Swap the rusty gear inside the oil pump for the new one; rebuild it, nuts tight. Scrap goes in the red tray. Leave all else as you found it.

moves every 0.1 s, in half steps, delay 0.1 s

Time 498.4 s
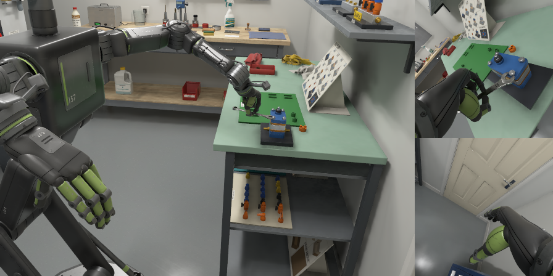C526 R447586361500600500598500478096t515488623i521606624m504606625r487607622l472604602e354569360 L547633570504600505451507413002t518467607i520444608m507457564r490459557l479462554e474561588

L492498481500470500500
L493498480500470500500e523502465
L493496480500470500500e523498462
L497496481500472500500
L499498483500472500500
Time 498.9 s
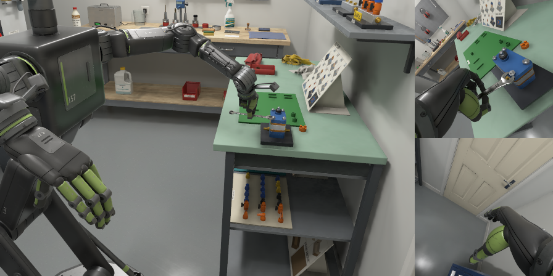C526 R447587361500600500598500478096t515488623i521606624m504606625r487607622l472604602e354569360 L545634565503600506477507403002t518467607i520444608m507457564r490459557l479462554e480562579

L500498487498478501500
L501498492498486501500
L500498497500492500500
hold
hold
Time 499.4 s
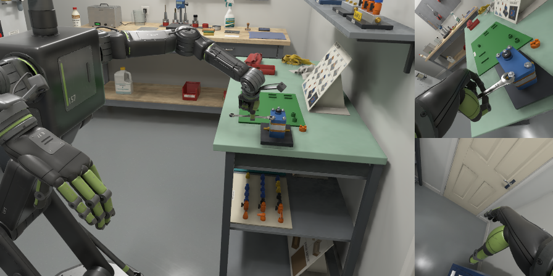C526 R447587361500600500598500478096t515488623i521606624m504606625r487607622l472604602e354569360 L546634562501600506492506400002t518467607i520444608m507457564r490459557l479462554e482563574

hold
L501498502500498500500
L506498501500494500500
L507498499500494500500
L507498499500494500500
L506498501
